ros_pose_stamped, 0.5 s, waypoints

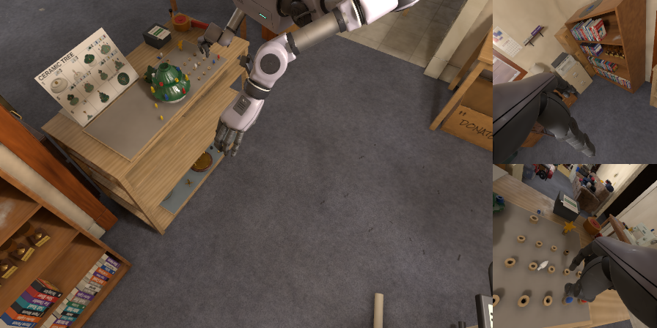R 40 -438 953, 0 0 -100, -16 -99 0, 14, tips 15 26 124, 22 66 125, 5 44 74, -11 40 66, -27 38 59. L 488 386 1466, 0 0 -100, -100 0 0, 96, tips 15 12 123, 26 -105 124, 5 -106 125, -16 -106 122, -40 -102 103. Base. Camera 793 799 2172, -32 -39 -86, -75 66 -2
right_pose: {position: {x: 0.0405, y: -0.4385, z: 0.9535}, orientation: {x: 0.997, y: -0.078, z: 0.001, w: 0.002}}
right_gripper: {position: 0.0137}
right_thumb: {thumb_x: 0.0148, thumb_y: 0.0263, thumb_z: 0.1243}
right_index: {index_x: 0.0222, index_y: 0.0665, index_z: 0.1252}
right_middle: {middle_x: 0.0050, middle_y: 0.0435, middle_z: 0.0743}
right_ring: {ring_x: -0.0113, ring_y: 0.0398, ring_z: 0.0656}
right_little: {little_x: -0.0271, little_y: 0.0378, little_z: 0.0594}
left_pose: {position: {x: 0.4881, y: 0.3860, z: 1.4662}, orientation: {x: -0.707, y: 0.707, z: 0.000, w: 0.001}}
left_gripper: {position: 0.0960}
left_thumb: {thumb_x: 0.0150, thumb_y: 0.0120, thumb_z: 0.1231}
left_index: {index_x: 0.0259, index_y: -0.1054, index_z: 0.1244}
left_middle: {middle_x: 0.0050, middle_y: -0.1062, middle_z: 0.1253}
left_ring: {ring_x: -0.0161, ring_y: -0.1063, ring_z: 0.1217}
left_little: {little_x: -0.0397, little_y: -0.1020, little_z: 0.1032}
base: {forward: 0.0000, left: 0.0000, turn_left: 0.000}

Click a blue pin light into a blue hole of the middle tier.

right_pose: {position: {x: 0.0058, y: -0.4109, z: 0.9260}, orientation: {x: 0.991, y: -0.131, z: -0.002, w: -0.001}}
right_gripper: {position: 0.0131}
right_thumb: {thumb_x: 0.0155, thumb_y: 0.0262, thumb_z: 0.1243}
right_index: {index_x: 0.0221, index_y: 0.0665, index_z: 0.1252}
right_middle: {middle_x: 0.0050, middle_y: 0.0435, middle_z: 0.0744}
right_ring: {ring_x: -0.0115, ring_y: 0.0397, ring_z: 0.0656}
right_little: {little_x: -0.0271, little_y: 0.0377, little_z: 0.0587}
left_pose: {position: {x: 0.4883, y: 0.3860, z: 1.4662}, orientation: {x: -0.707, y: 0.707, z: 0.000, w: 0.001}}
